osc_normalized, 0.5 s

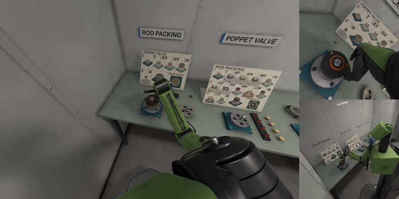R 525 -292 121, 0 -5 -100, 89 -46 2, 15, tips 16 26 106, 17 68 108, 6 44 74, -10 40 66. Base. Head -26 49. Camera 120 -34 638, 59 -29 -75, -44 -90 0

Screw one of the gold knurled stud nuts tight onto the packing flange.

[-0.006, -0.003, -0.078, -0.100, 0.020, 0.170, 0.68, 0.000, 0.000, 0.000, 0.000, 0.000, 0.000, 0.000, 0.000, 0.000, 0.000, 0.000, 0.000, 0.000, 0.000, 0.000, 0.000, 0.000]
